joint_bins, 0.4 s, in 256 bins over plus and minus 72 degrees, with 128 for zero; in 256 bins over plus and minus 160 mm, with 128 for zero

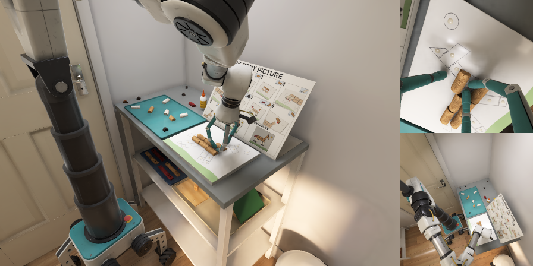R joints 37 82 -78 118 73 -49 -134, 361 -391 29, 4 22 -97, -99 17 0, 32, tips 0 -46 199, 8 5 199, -9 5 200. Torso joints 546. Base. Camera -180 -805 532, 61 57 -55, 68 -73 0

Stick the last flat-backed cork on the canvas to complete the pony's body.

131 129 130 131 128 122 129 55 128 128 128 131 129 129 128 128 128 128 128 128 128
